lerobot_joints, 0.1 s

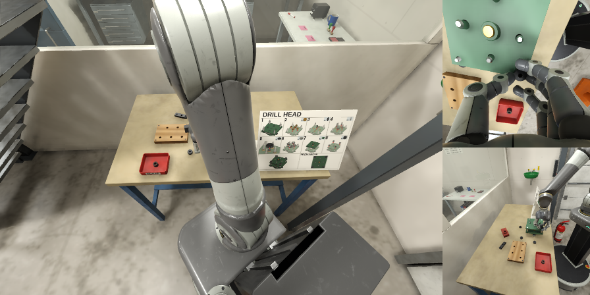R joints -10 13 -27 132 -1 43 168, 432 -99 124, 0 0 -100, -91 41 0, 20, tips 0 -14 174, 30 6 174, 0 29 179, -30 4 173. Torso joints 816. Base. Head -36 55. Camera -1 114 795, 46 -34 -82, -59 -81 0
{"j1.pos": -10.3, "j2.pos": 13.0, "j3.pos": -27.3, "j4.pos": 131.6, "j5.pos": -0.9, "j6.pos": 43.0, "j7.pos": 168.2, "grip.pos": 13, "thumb_x.pos": 0.0, "thumb_y.pos": -14.2, "thumb_z.pos": 173.7, "index_x.pos": 30.3, "index_y.pos": 6.3, "index_z.pos": 173.7, "middle_x.pos": 0.0, "middle_y.pos": 29.0, "middle_z.pos": 179.1, "ring_x.pos": -30.3, "ring_y.pos": 4.3, "ring_z.pos": 173.3, "t1.pos": 816.4, "forward.pos": 0.0, "left.pos": 0.0, "turn_left.pos": 0.0, "pan.pos": -36.1, "tilt.pos": 55.0}

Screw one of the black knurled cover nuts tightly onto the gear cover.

{"j1.pos": -10.3, "j2.pos": 13.2, "j3.pos": -27.3, "j4.pos": 131.5, "j5.pos": -0.8, "j6.pos": 43.0, "j7.pos": 168.2, "grip.pos": 3, "thumb_x.pos": 0.0, "thumb_y.pos": 4.9, "thumb_z.pos": 164.3, "index_x.pos": 30.3, "index_y.pos": 6.1, "index_z.pos": 173.7, "middle_x.pos": 0.0, "middle_y.pos": 8.4, "middle_z.pos": 172.9, "ring_x.pos": -30.3, "ring_y.pos": 3.2, "ring_z.pos": 173.3, "t1.pos": 816.5, "forward.pos": 0.3, "left.pos": 0.0, "turn_left.pos": 0.0, "pan.pos": -36.0, "tilt.pos": 55.0}
